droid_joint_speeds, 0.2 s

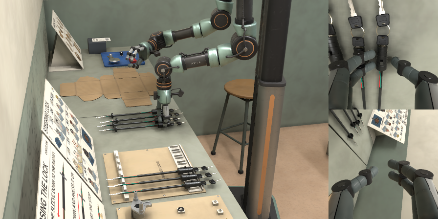R joints 0 1 74 86 -60 -108, 508 -40 199, 46 86 -21, -1 24 97, 16, tips 0 -17 145, 12 16 147, -12 16 147. L joints -12 -4 89 -4 -77 -73, 335 214 29, 0 0 -100, -29 96 0, 27, tips 0 22 145, 12 -22 147, -12 -21 147. Torso joints 931. Base. Camera 213 1824 804, 7 -91 -41, -100 -8 1

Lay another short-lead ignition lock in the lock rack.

[0.00, 0.00, 0.00, 0.00, 0.00, 0.00, 0.87, 0.000, 0.000, 0.000, 0.000, 0.000, 0.000, 0.000, 0.000, 0.000, 0.02, 0.04, -0.12, 0.04, 0.10, 0.01, 0.79, 0.000, 0.000, 0.000, 0.000, 0.000, 0.000, 0.000, 0.000, 0.000, 0.000, 0.000, 0.000, 0.00]
